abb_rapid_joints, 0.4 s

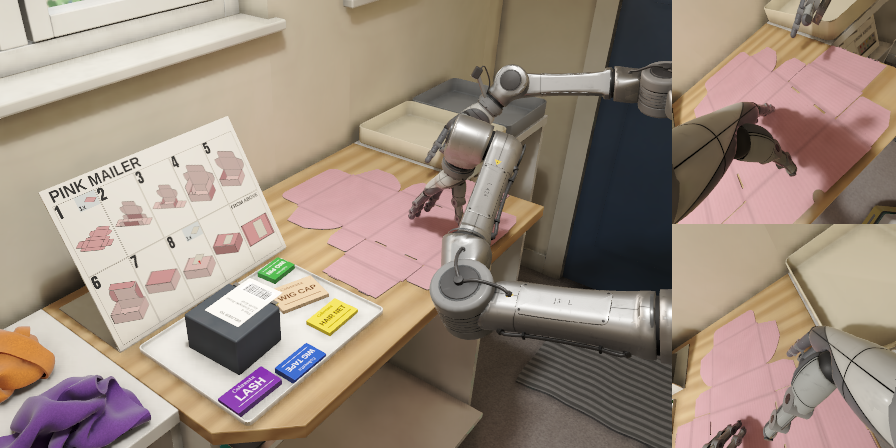R joints 82 68 -85 69 -52 47 -116, 770 -252 899, 5 87 -50, 72 -38 -58, 74, tips 9 -10 133, 16 112 134, 6 47 80, -11 43 71. L joints 73 24 -48 98 63 -99 61, 633 -53 847, -32 -1 -95, -90 32 31, 104, tips 15 -32 136, 28 -149 112, 5 -160 115, -18 -151 110. Torso joints 509. Base. Camera 169 1100 1591, 48 -71 -52, -83 -56 0
T_ROB_R: MoveAbsJ [82.1,68.4,-84.6,68.6,-52.3,47.4,-115.8], vmax, fine, tool0;
T_ROB_R: g_MoveTo 73.8;
T_ROB_R: Set_thumb [8.7,-10.4,132.9];
T_ROB_R: Set_index [16.2,112.1,134.3];
T_ROB_R: Set_middle [6.5,47.0,80.4];
T_ROB_R: Set_ring [-10.7,43.3,71.3];
T_ROB_L: MoveAbsJ [73.2,23.6,-47.8,97.9,63.4,-99.1,60.6], vmax, fine, tool0;
T_ROB_L: g_MoveTo 103.7;
T_ROB_L: Set_thumb [15.3,-32.2,136.3];
T_ROB_L: Set_index [28.1,-149.1,111.7];
T_ROB_L: Set_middle [5.2,-160.1,115.1];
T_ROB_L: Set_ring [-18.1,-151.4,110.3];
Set_torso [509.3];
Set_base [0.0,0.0,0.0];

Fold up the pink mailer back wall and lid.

T_ROB_R: MoveAbsJ [82.1,68.4,-84.6,68.7,-52.3,47.4,-115.7], vmax, fine, tool0;
T_ROB_R: Set_thumb [8.9,-10.5,132.9];
T_ROB_R: Set_index [16.1,111.9,134.0];
T_ROB_R: Set_middle [6.5,47.0,80.5];
T_ROB_R: Set_ring [-10.7,43.4,71.0];
T_ROB_L: MoveAbsJ [77.6,20.3,-49.1,80.7,63.0,-94.4,51.4], vmax, fine, tool0;
T_ROB_L: Set_thumb [14.9,-32.3,136.3];
T_ROB_L: Set_index [28.0,-149.7,111.1];
T_ROB_L: Set_middle [5.2,-160.1,116.1];
Set_base [-0.2,0.0,0.0];
